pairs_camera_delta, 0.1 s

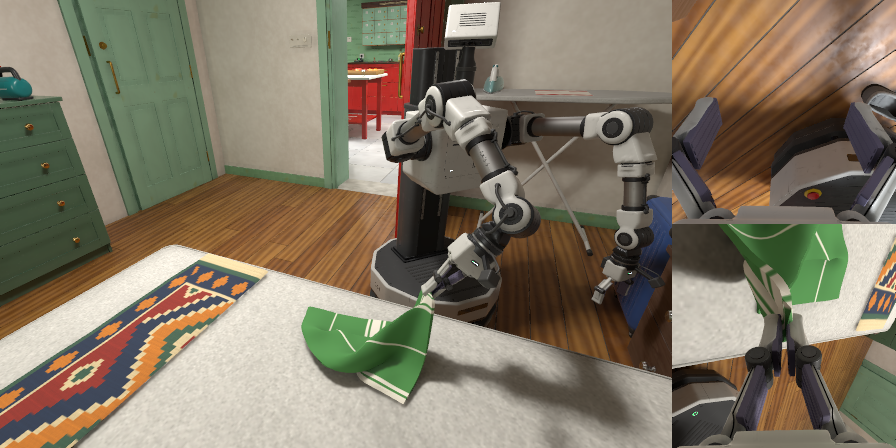R 198 138 720, -62 69 39, -78 -58 -23, 3. L 855 231 1083, 3 89 45, -94 18 -28, 96. Camera 1122, -3 -89 -45

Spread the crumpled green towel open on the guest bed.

R: position x=+18 y=+24 z=+41 rotation rx=+0.3 ry=+0.1 rz=+3.2 grip=-3 | L: position x=+0 y=+0 z=+0 rotation rx=-0.1 ry=+0.0 rz=+0.0
